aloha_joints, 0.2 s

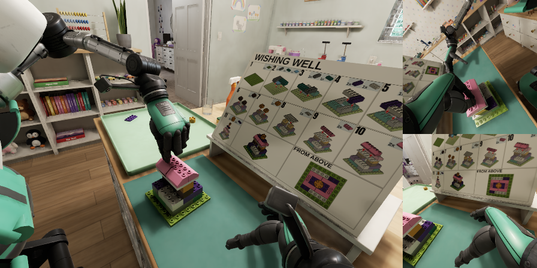R joints 92 108 -84 126 -52 33 -172, 462 -292 64, 0 70 -72, 100 0 0, 96, tips 15 -12 123, 21 106 124, 4 106 125, -13 107 122, -28 104 102. L joints 143 30 -110 112 133 -44 -26, 422 -69 127, 0 0 -100, 5 100 0, 0, tips 15 -40 125, 17 -52 126, 6 -44 74, -10 -40 66, -21 -39 60. Torso joints 102. Camera 222 -382 393, 62 62 -48, 72 -70 4
[2.496, 0.515, -1.915, 1.958, 2.313, -0.761, -0.457, 0.00, 0.015, -0.040, 0.125, 0.017, -0.052, 0.126, 0.006, -0.044, 0.074, -0.010, -0.040, 0.066, -0.021, -0.039, 0.060, 1.613, 1.893, -1.462, 2.192, -0.902, 0.580, -2.994, 1.00, 0.015, -0.012, 0.123, 0.021, 0.106, 0.124, 0.004, 0.106, 0.125, -0.013, 0.107, 0.122, -0.028, 0.104, 0.102, 0.102]

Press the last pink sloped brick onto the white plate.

[2.481, 0.513, -1.926, 1.958, 2.299, -0.750, -0.461, 0.00, 0.015, -0.047, 0.122, 0.018, -0.042, 0.122, 0.006, -0.044, 0.071, -0.010, -0.040, 0.063, -0.021, -0.039, 0.058, 1.613, 1.888, -1.462, 2.188, -0.903, 0.581, -2.993, 1.00, 0.015, -0.012, 0.123, 0.021, 0.106, 0.124, 0.004, 0.106, 0.125, -0.013, 0.107, 0.122, -0.028, 0.104, 0.102, 0.101]
